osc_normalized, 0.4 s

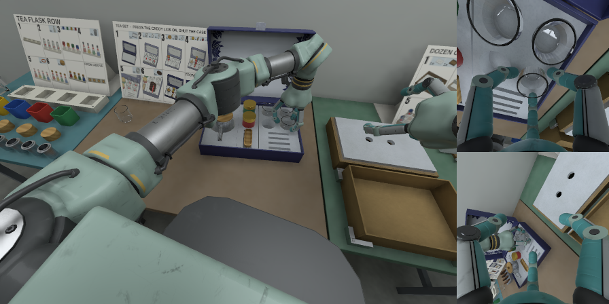R 514 -210 248, 77 13 -63, -62 -8 -78, 95, tips 0 -56 147, 49 28 147, -48 28 147. L 632 5 62, 0 0 -100, 92 -39 0, 55, tips 0 35 147, 31 -18 147, -31 -18 146. Base. Head 22 52. Camera 96 26 520, 56 23 -79, 37 -93 0

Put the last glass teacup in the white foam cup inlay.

[0.000, 0.000, 0.000, 0.000, 0.000, 0.000, -0.35, 0.000, 0.000, 0.000, 0.000, 0.000, 0.000, 0.000, 0.000, 0.000, -0.003, -0.001, 0.146, 0.000, 0.000, 0.000, 0.21, 0.000, 0.000, 0.000, 0.000, 0.000, 0.000, 0.000, 0.000, 0.000, 0.000, 0.000, 0.000, 0.000, 0.000]
